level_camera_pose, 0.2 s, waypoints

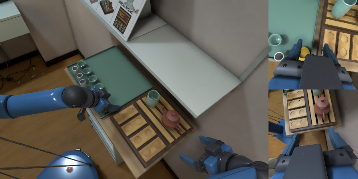R 240 614 174, -38 76 52, 81 0 59, 94. L -67 687 397, 50 78 37, 59 0 -80, 68. Base. Camera 778, 4 83 56, 100 -5 0
R560654294462576552581500559094 L483672349550578537559500420068 B500500500

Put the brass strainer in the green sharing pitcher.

L477676351550578537559500420071
